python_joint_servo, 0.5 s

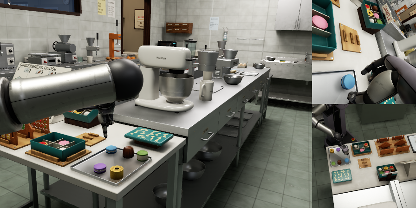R joints 137 72 31 104 79 40 -155, 522 -324 93, 1 -9 -100, 99 15 0, 27, tips 12 11 104, 12 66 105, 5 37 62, -8 34 55. Torso joints 788. Base. Camera -407 -485 441, 97 -2 -25, -1 -100 4
arm.servo_j([2.385, 1.262, 0.542, 1.817, 1.384, 0.706, -2.712])
arm.gripper.move(0.027)
arm.move_thumb(0.012, 0.011, 0.104)
arm.move_index(0.012, 0.066, 0.105)
arm.move_middle(0.005, 0.037, 0.062)
arm.move_ring(-0.008, 0.034, 0.055)
torso.move(0.788)
base.move(0.000, 0.000, 0.000)

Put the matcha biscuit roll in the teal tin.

arm.servo_j([2.519, 1.438, 0.452, 1.714, 1.167, 0.798, -2.920])
arm.move_thumb(0.012, 0.012, 0.104)
